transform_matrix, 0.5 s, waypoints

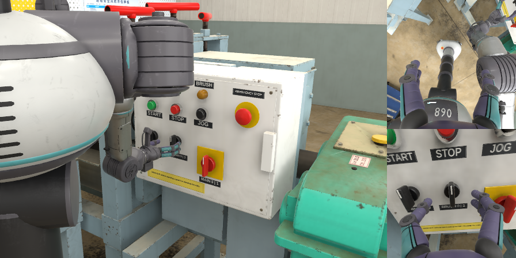R 438 -253 957, 70 -71 0, -71 -70 0, 56, tips 0 -34 96, 8 33 97, -8 33 97. L 275 -23 1219, 0 0 -100, 0 -100 0, 83, tips 0 50 96, 8 -49 97, -8 -49 97. Camera -440 -129 1280, 93 -21 -30, -21 -98 2
right matrix: 0.002 -0.713 0.701 0.438 0.002 -0.701 -0.713 -0.253 1.000 0.003 0.000 0.957; gripper: 0.056; thumb: 0.000 -0.034 0.096; index: 0.008 0.033 0.097; middle: -0.008 0.033 0.097
left matrix: 1.000 0.002 0.000 0.275 0.002 -1.000 0.000 -0.023 0.000 0.000 -1.000 1.219; gripper: 0.083; thumb: 0.000 0.050 0.096; index: 0.008 -0.049 0.097; middle: -0.008 -0.049 0.097

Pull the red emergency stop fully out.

right matrix: 0.003 -0.713 0.701 0.431 0.002 -0.701 -0.713 -0.246 1.000 0.004 -0.001 0.958; thumb: 0.000 -0.035 0.096
left matrix: 1.000 0.002 0.001 0.275 0.002 -1.000 0.000 -0.023 0.001 0.000 -1.000 1.220
